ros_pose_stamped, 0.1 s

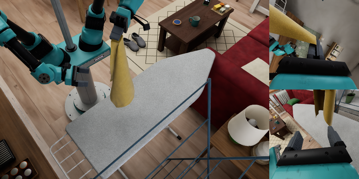R 488 -129 1105, 56 79 -26, 81 -58 0, 76. L 633 -19 1425, 45 -82 -35, 32 -22 92, 2. Camera 1168 -358 2008, -43 35 -83, 63 78 0
right_pose: {position: {x: 0.4875, y: -0.1292, z: 1.1050}, orientation: {x: -0.705, y: -0.365, z: -0.541, w: 0.277}}
right_gripper: {position: 0.0758}
left_pose: {position: {x: 0.6326, y: -0.0186, z: 1.4251}, orientation: {x: 0.775, y: 0.272, z: 0.093, w: 0.563}}
left_gripper: {position: 0.0019}

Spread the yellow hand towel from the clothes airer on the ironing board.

left_gripper: {position: 0.0004}
